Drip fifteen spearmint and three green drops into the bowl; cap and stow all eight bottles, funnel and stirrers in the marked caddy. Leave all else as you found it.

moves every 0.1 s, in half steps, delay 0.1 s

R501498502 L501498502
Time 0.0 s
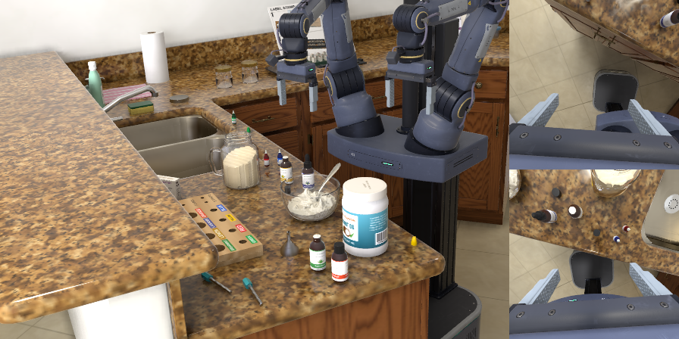C522 R520640709500600500431500573110e553565778 L590633664500600500431500573110e656566707

R501494502 L501492502
R500480502e500482500 L501478502e500482500
R500462502e500464500 L500462502e500464500
R501450502e500454500 L500450502e498454500
R501450502e500456500 L501450502e500458500
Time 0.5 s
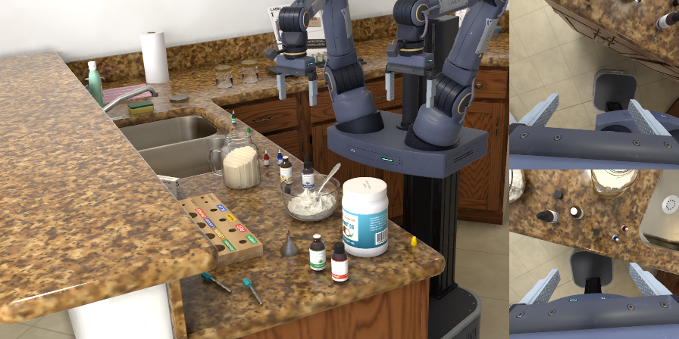C522 R520634709500600500431500573110e553561778 L590627664500600500431500573110e656562707

R501452502e500456500 L501454504e500458500
R499468504e499458498 L499468504e499458498
hold
R501498502
hold
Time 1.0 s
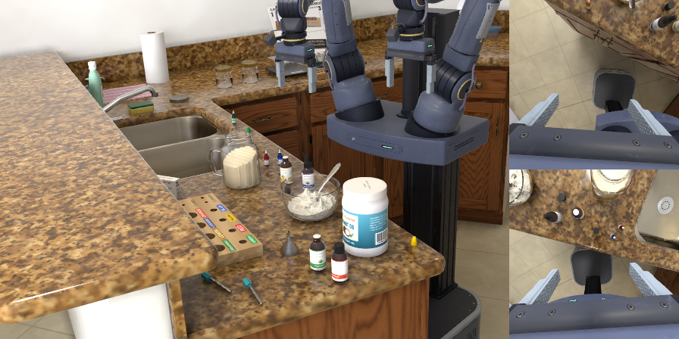C522 R520626709500600500431500573110e553551778 L590619664500600500431500573110e655552707

L501496502
hold
R496492501498504501500 L498496501497502503500
R481470493492516508500 L485490494485514517500
R468448488488528515500 L474480489473526532500
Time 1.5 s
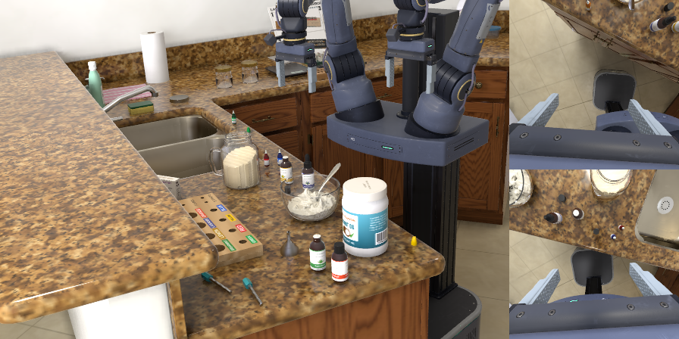C522 R519625708499600499433500574110e553551778 L590619663498600499432500574110e656553707

R464436487485534519500 L470474488469532540500
R468442490487532517500 L470472488471532542500
R479464495493520511500 L468472488472530545500
L472472489477528542500
R500498502500500502500 L484482496487516526500
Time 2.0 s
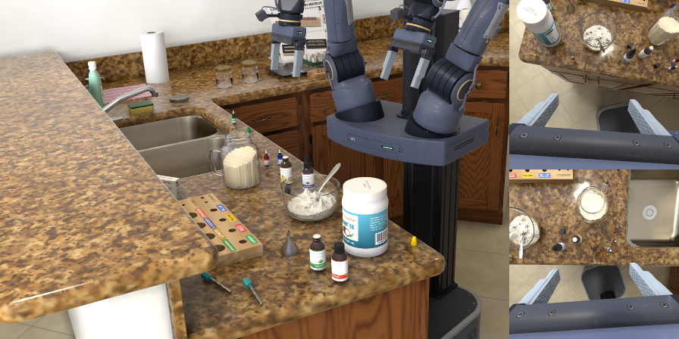C522 R512613705485599492453500588110e556550780 L582613660459589480456500590110e668555716

L496492501496506509500
hold
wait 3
R501498504 L500498506
R502498507
hold
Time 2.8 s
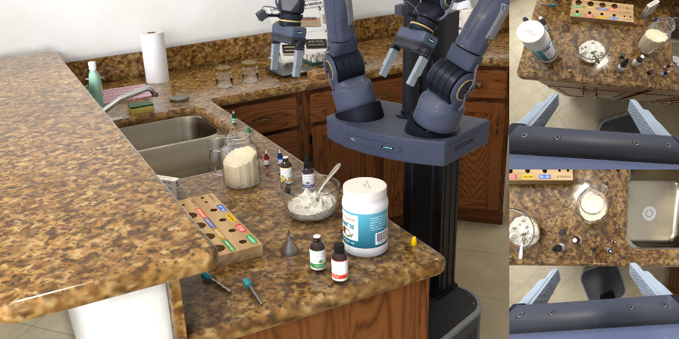C522 R512613705485598491452500588110e556550780 L580611659451585479460500592110e671556719

L501498504
hold
hold
B503500495
B510500482
B519500464
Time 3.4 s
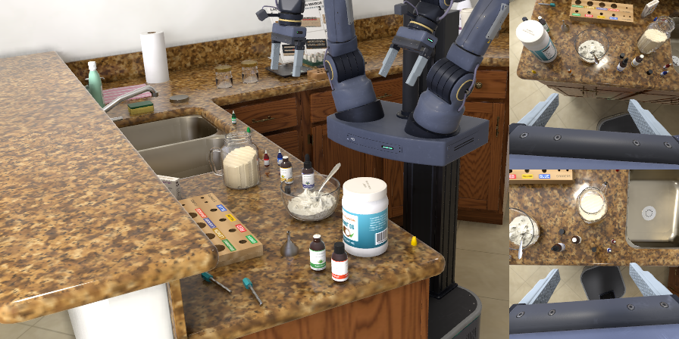C522 R512613706484598491452500588110e556550781 L580611660451585479461500592110e671556718

B527499449
B532499439
B535499434
R500498502 B536499433
B532499439
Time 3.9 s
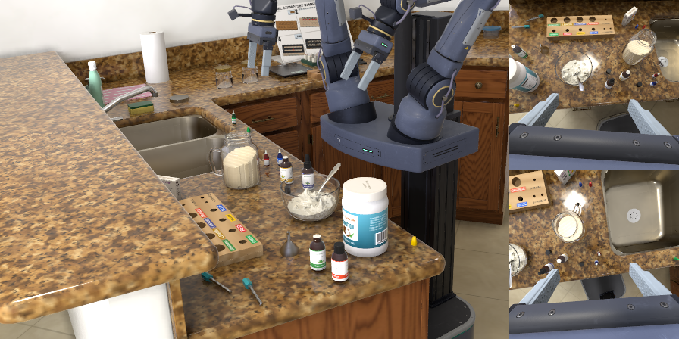C522 R490613716483598495470500595110e547550782 L548611658448585489479500598110e649556699

B525499451
B517499466
B509500484
hold
hold
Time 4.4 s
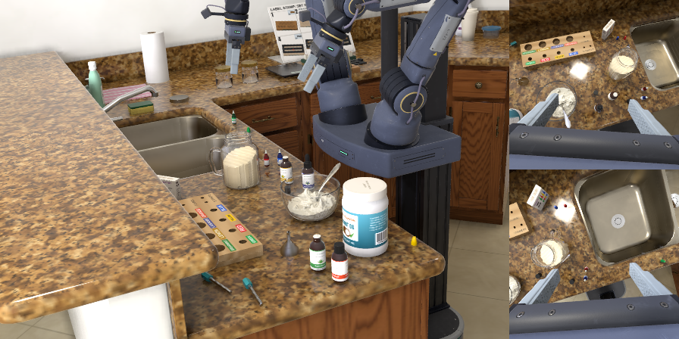C522 R473613728483598497485500599110e540550784 L522611662447585497494500600110e629557687

hold
hold
L495528462501514482460
L495556422499528463460
L494570402497536454460
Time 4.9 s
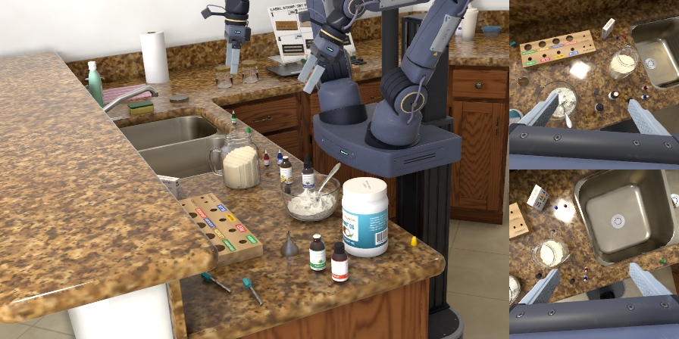C522 R474613728483598497484500599110e540550784 L522613659451587498497500600110e625555685

L495568404495536455500
L496566402490534456460
L494562402488534458466
R503498503 L494560400484534457500
L495560398482536456500
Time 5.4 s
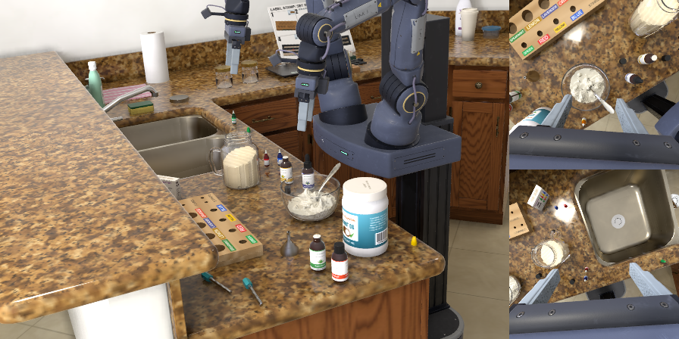C522 R473613728483598497484500599110e540550784 L520631633490599503529500596061e589554674

L493560395479534460500
L492560393477534461500
L491558390472536462500
L490556392472536464500
L489556390467536467500
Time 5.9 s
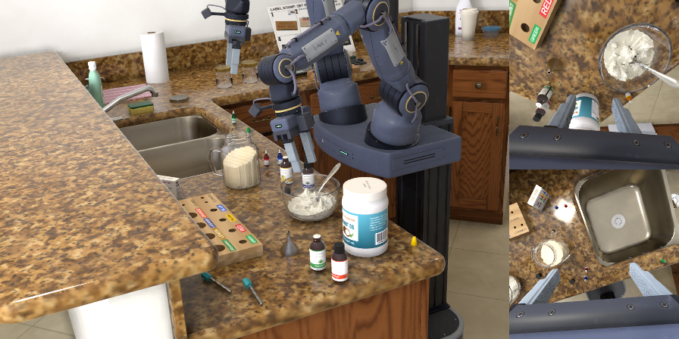C522 R473613728483598497484500599110e540550784 L518647605525595483558499582056e561568663

L489554390467534469500
L490554394466534471500
L493552405467532475500
L497546423473526485500
L500536442482516491500
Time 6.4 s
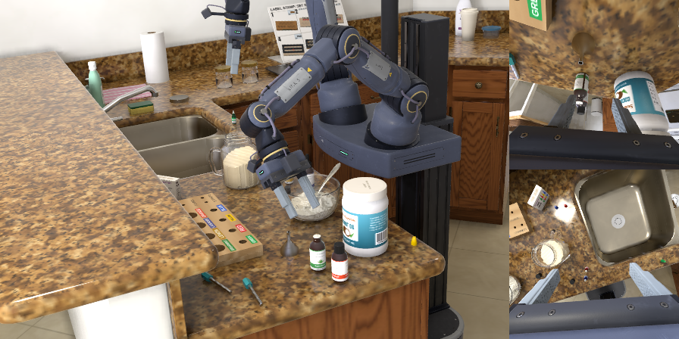C522 R473613728483598497484500599110e540550784 L515663577540576450579498561056e544587657

L504520466
hold
hold
hold
hold
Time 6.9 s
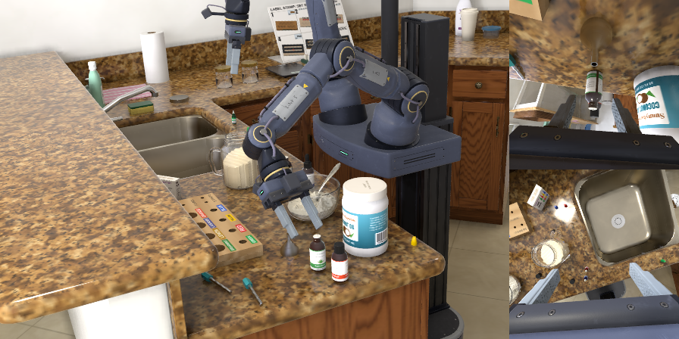C522 R474613728483598497484500599110e540550784 L516668569539571441583500555056e541593655

hold
L500496502
hold
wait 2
L508510492
L515524481
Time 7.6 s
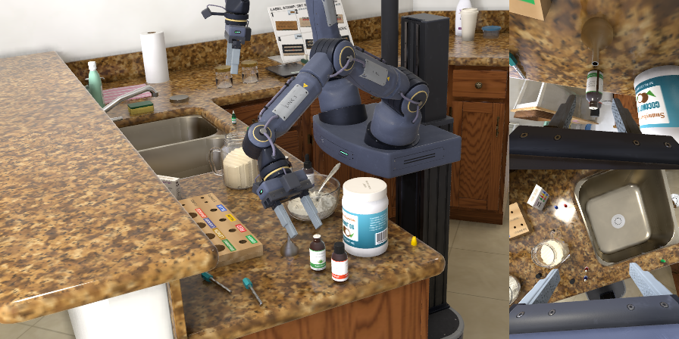C522 R474613728483598497484500599110e540550784 L515668569539571441583500555056e541593655

L518530476
L518530476
L519528474
L518526476
L514516487
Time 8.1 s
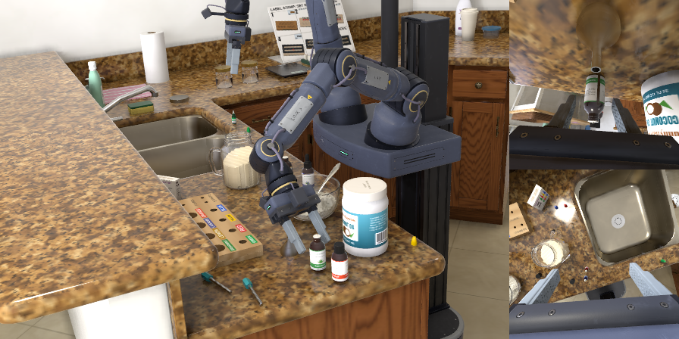C522 R474613728483598497484500599110e540550784 L519675562539571441583500555056e542599651

L507504498
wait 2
L501498502500500500460
L501498502500500500460
L501498504500500500460
hold
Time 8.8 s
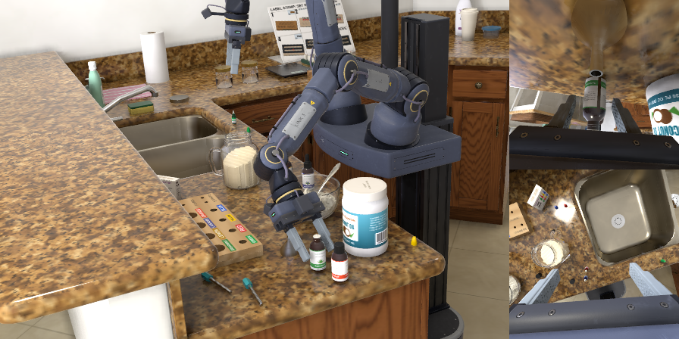C522 R474613728483598497484500599110e540550784 L521678560539571441583500555056e542601649

L500496502500500500460
L501496502500500500462
L501498502
hold
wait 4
L501452504
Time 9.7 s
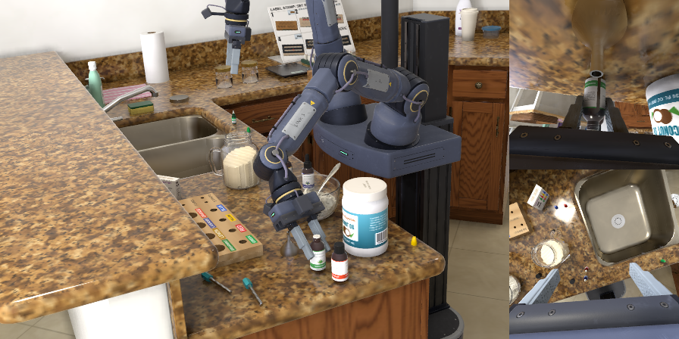C522 R474613728483598497484500599110e540550784 L521678560539571441583500555032e542601649

L501410511495498503500
L497398538480488515500
L495420569463476526500
L489442592454472534500
L486456604451472539500
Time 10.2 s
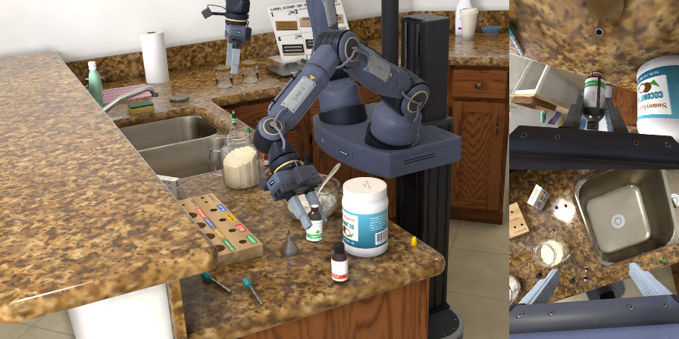C522 R474613728483598497484500599110e540550784 L520661567537566435578516561032e544586659

L488466606452474544500
L488468606453476546500
L488468604457480549500
L486468604456482553500
L487470600460486552500
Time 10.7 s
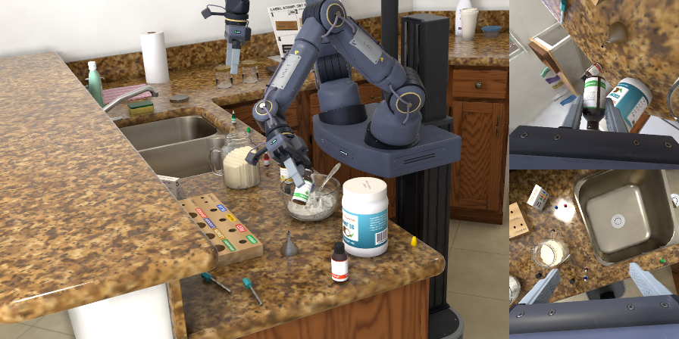C522 R474613728483598497484500599110e540550784 L517651594530549418547568557032e539572687

L488474596465488549500
L491494576474492537500
L495514554484494523500
L499516529493498511500
hold
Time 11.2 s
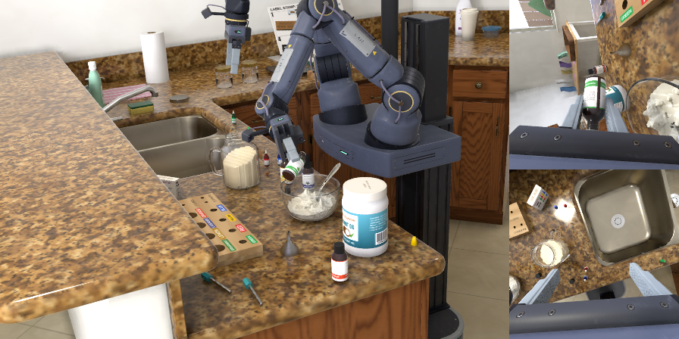C522 R474613728483598497484500599110e540550784 L514648615522534409513592538032e536572710

hold
hold
hold
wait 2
L500500500
hold
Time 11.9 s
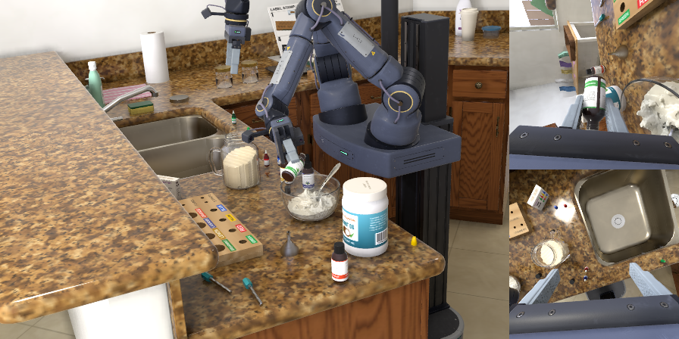C522 R473613728483598497484500599110e540550784 L514649617522534409511592537032e536572711

hold
hold
L502492499493490527500
L503486497487480552500
L503484497483474566500
L505484497483474566500e496506524
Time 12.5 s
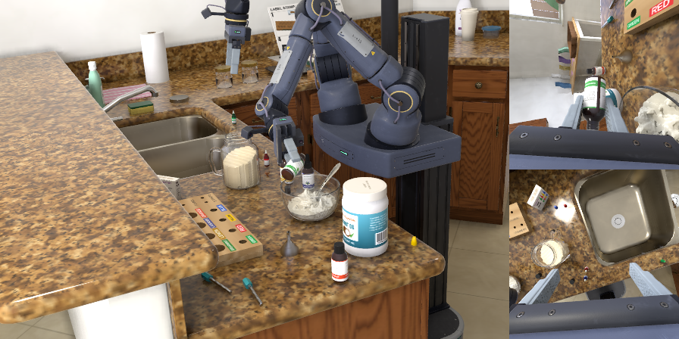C522 R473613728483598497484500599110e540550784 L513648616522534409492594533032e536573712

L507484498485476566500
L509484498485476566500
L511486499484476564500
L510490501485478560500
L508494502490486539500
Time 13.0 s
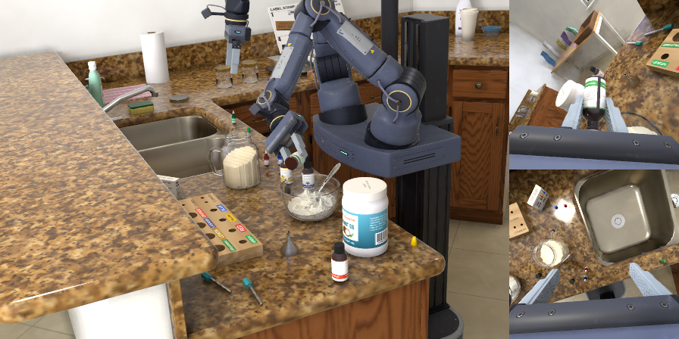C522 R474613728483598497484500599110e540550784 L515645615522535409434574512032e535574718

L504496501
L502498500500498502500
L502498500
hold
hold
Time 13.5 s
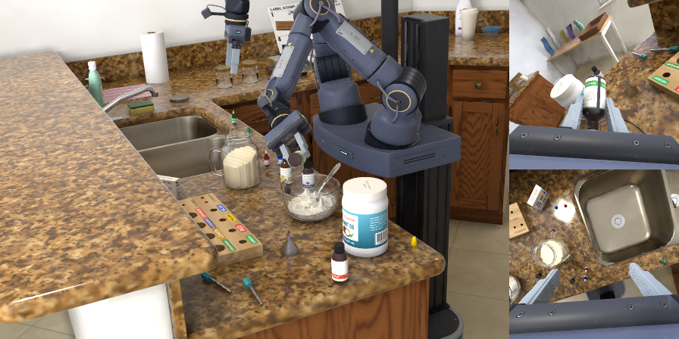C522 R473613728483598497484500599110e540550784 L516644615522535409421562504032e535574720

hold
hold
L504498501
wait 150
L498502501505508479500
L495506503510516459500
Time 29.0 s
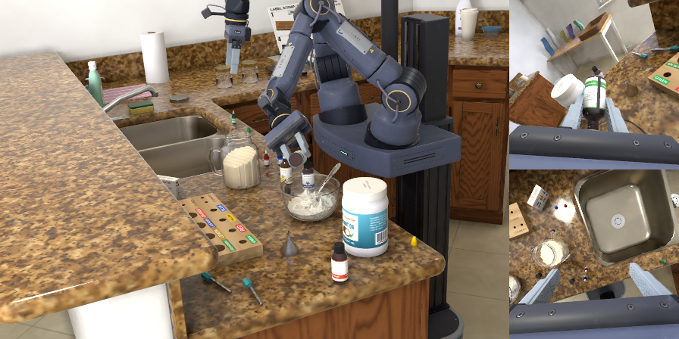C522 R473613728483598497484500599110e540550784 L516644615522534409422563505032e535574720

L496504501506514467500
hold
hold
hold
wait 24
L498506501509514463500
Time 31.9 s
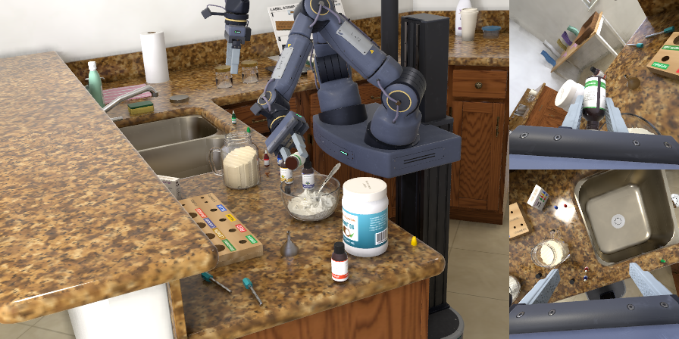C522 R473613728483598497484500599110e540550784 L515645615521534408436576513032e535574718

L495514505519526426500
L495518505521534408500
L497514505519532416500
L499508506514520446500
L499502504505508479500
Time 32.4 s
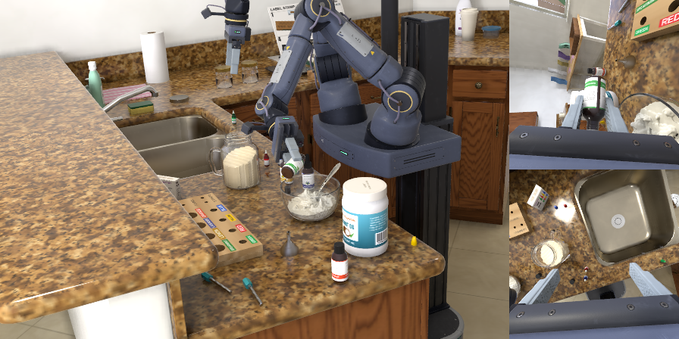C522 R473613728483598497484500599110e540550784 L513649616522534408492594533032e535573713

hold
hold
L482506514519496474500
L460512527538494448500
L444516533551496437500
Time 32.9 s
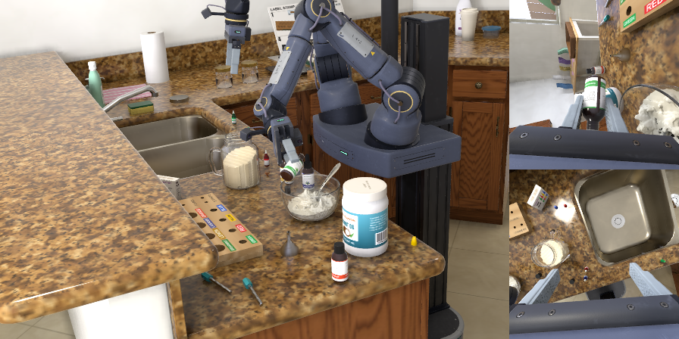C522 R474613728483598497484500599110e540550784 L512650617525536410508592539032e535573710

L442518533556498442500
L441520537561502447500
L441526539566508451500
L448540534568512459500
L457556530568514466500
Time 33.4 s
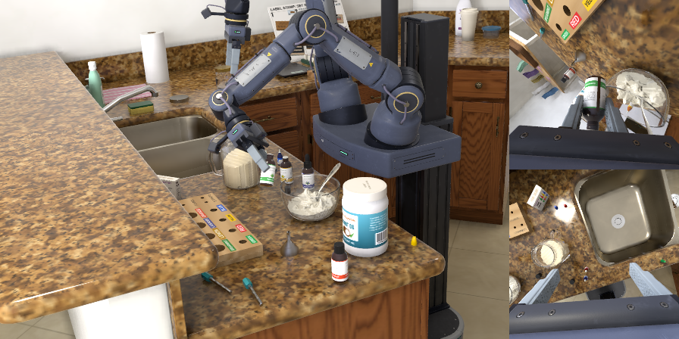C522 R473613728483598497484500599110e540550784 L496655626549558435547546576032e529581693

L474566520556514475500
L489566512541512486500
L499542506520506495500
hold
hold
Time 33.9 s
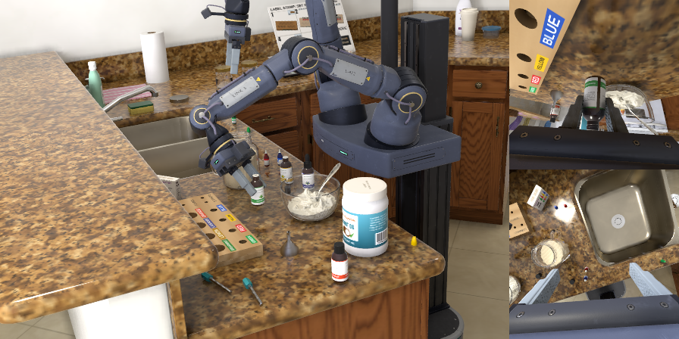C522 R473613728483598497484500599110e541550784 L490670630557570457560500580032e523596682

hold
hold
L502504500
L502508500
L502510499
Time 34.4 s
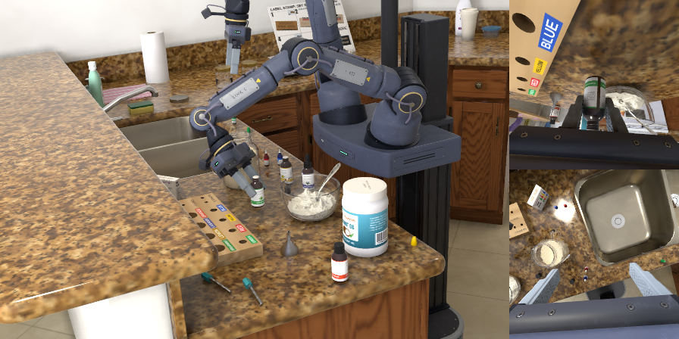C522 R473613728483598497484500599110e540550784 L490671631557571457560500580032e523596682

L502510500
L504510501
L503510503
L504510501
L504512501
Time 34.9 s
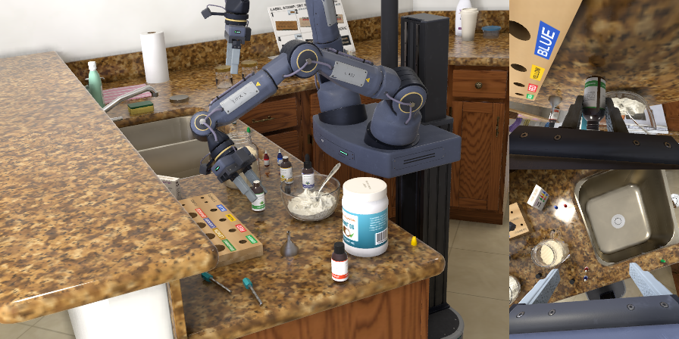C522 R473613728483598497484500599110e540550784 L490674630557571457560500580032e523598682

L502512500
L501512502
L501510502
L502508500
L502508500
